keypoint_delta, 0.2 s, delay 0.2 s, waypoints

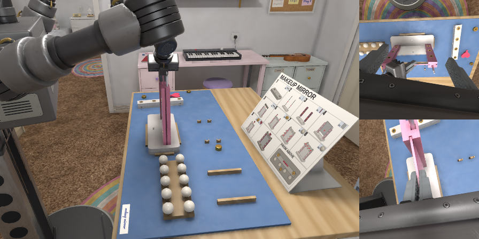R -66 320 930, -7 81 58, 99 0 12, 4. L -201 131 944, -3 100 0, 15 1 99, 110. Base. Camera 1386, 0 48 88, 100 0 0

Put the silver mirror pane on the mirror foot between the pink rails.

R500501500474500496526501502 L508531523495500466505501535 B500500500
